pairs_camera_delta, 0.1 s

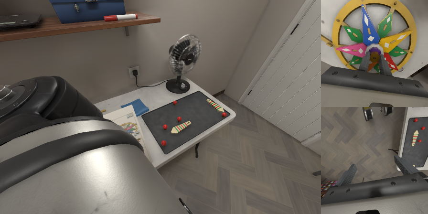R 338 49 132, 0 70 72, -66 -54 52, 110. L -535 103 624, 0 70 72, -57 59 -57, 26. Base. Head 49 46. Camera 1330, 0 -70 -72

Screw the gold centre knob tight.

R: position x=-1 y=-1 z=+0 rotation rx=+0.0 ry=+0.0 rz=+0.0 | L: position x=+0 y=+3 z=+3 rotation rx=+0.0 ry=+0.3 rz=+0.3 grip=-26 | base forward=+0 left=+0 turn_left=+0.0 | head pan=-0.1 tilt=+0.0
